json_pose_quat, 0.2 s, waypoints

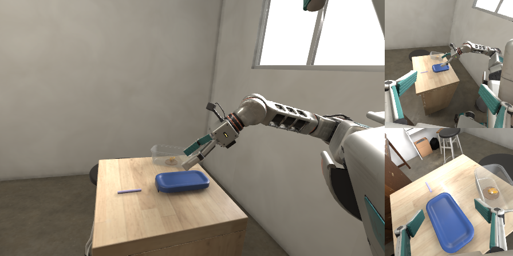R 587 -392 87, 65 32 -69, 39 -92 -6, 122. L 409 19 420, 25 -83 -50, -96 -27 -2, 144. Camera 339 196 355, 36 -90 -25, -91 -40 10
{"right": {"position": [0.587, -0.392, 0.087], "rotation": [0.103, -0.903, -0.173, -0.380], "gripper": 0.122}, "left": {"position": [0.409, 0.019, 0.420], "rotation": [0.295, 0.687, -0.526, 0.406], "gripper": 0.144}}

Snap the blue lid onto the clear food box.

{"right": {"position": [0.578, -0.384, 0.071], "rotation": [0.135, -0.870, -0.279, -0.383]}}
